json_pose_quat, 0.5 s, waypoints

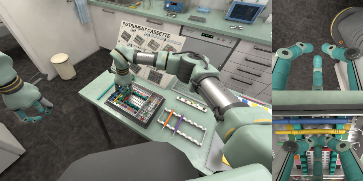R 559 -42 32, 0 0 -100, 24 -97 0, 5, tips 0 -8 147, 7 4 147, -14 9 147. L 419 291 143, 0 -1 -100, -4 -100 1, 20, tips 0 18 146, 16 -9 147, -15 -9 147. Base. Head -11 49. Camera 104 -14 564, 64 -13 -75, -20 -98 0
{"right": {"position": [0.559, -0.042, 0.032], "rotation": [0.001, -0.993, -0.122, 0.000], "gripper": 0.005, "thumb": [0.000, -0.008, 0.147], "index": [0.007, 0.004, 0.147], "middle": [-0.014, 0.009, 0.147]}, "left": {"position": [0.419, 0.291, 0.143], "rotation": [0.003, 1.000, -0.022, 0.001], "gripper": 0.020, "thumb": [0.000, 0.018, 0.146], "index": [0.016, -0.009, 0.147], "middle": [-0.015, -0.009, 0.147]}, "base": [0.000, 0.000, 0.000], "head": [-0.199, 0.848]}

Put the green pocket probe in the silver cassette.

{"right": {"gripper": 0.020, "thumb": [0.000, -0.018, 0.147], "index": [0.015, 0.009, 0.147], "middle": [-0.015, 0.009, 0.146]}, "left": {"rotation": [0.002, 1.000, -0.022, 0.001], "thumb": [0.000, 0.019, 0.147], "index": [0.015, -0.009, 0.146]}}
